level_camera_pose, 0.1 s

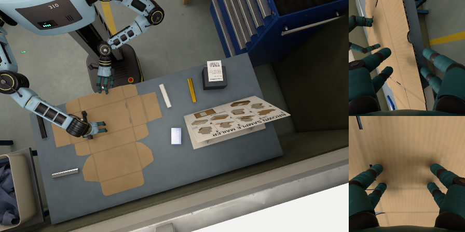R -423 1088 61, 0 100 0, 96 0 28, 75, tips 19 -46 131, 19 45 131, -19 45 131, -19 -46 131. L -383 1089 291, -13 57 -81, 9 82 57, 50, tips 19 33 131, 19 -33 131, -19 -33 131, -19 33 131. Base. Camera 1110, 0 99 13, 100 0 0
R394772265500600500596500528075t500500500i500500500m500500500r500500500 L404772323487557419509582557050t500500500i500500500m500500500r500500500 B500500500

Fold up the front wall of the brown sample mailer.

R394773265500600500596500528075 L405772322487557419509582556050t500499500r500500501
